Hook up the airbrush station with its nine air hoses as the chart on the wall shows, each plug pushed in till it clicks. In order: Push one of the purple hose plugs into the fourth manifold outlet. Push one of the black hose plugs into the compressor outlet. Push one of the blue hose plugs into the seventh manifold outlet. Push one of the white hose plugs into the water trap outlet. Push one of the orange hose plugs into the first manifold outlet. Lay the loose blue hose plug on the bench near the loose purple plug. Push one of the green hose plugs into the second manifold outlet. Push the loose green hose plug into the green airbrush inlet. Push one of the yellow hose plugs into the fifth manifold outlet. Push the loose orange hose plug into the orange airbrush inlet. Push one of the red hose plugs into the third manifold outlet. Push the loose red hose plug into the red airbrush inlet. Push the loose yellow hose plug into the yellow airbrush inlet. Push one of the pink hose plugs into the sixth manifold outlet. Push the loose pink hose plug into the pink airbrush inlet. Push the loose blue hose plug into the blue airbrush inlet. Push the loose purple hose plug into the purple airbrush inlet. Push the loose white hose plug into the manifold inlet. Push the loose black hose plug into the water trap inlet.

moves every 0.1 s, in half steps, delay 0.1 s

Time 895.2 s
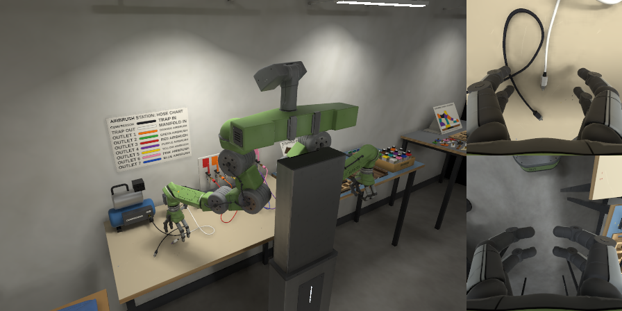C523 R664699565500600499458501591025t518479631i518521630m482521631r482479631e596663543 L420735544501600502582501443105t518560647i518439647m482439647r482561647e485660503

Li500511500m500511500r500489500
Lt500495500i500511500m500511500r500489500
Lt500493500i500511497m500511496r500489497
Lt500492500i500511493m500512492r500489493
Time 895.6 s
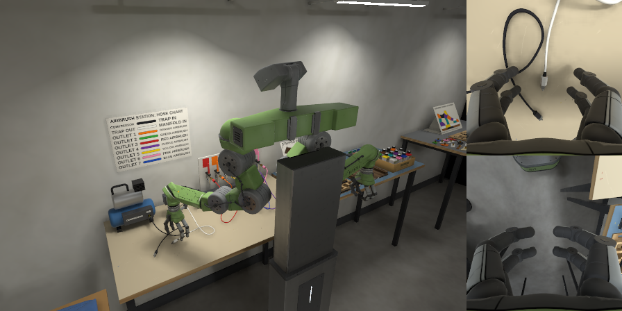C523 R664699565500600499458501591025t518479631i518521630m482521631r482479631e596663543 L420735544501600502582501443086t518554647i518452647m482452647r482548647e485660503

Lt500491500i500512487m500512486r500488487
Lt500491496i500512486m500512487r500488486
Lt500491493i500511490m500511491r500489490
Lt500491490i500510495m500510496r500490495
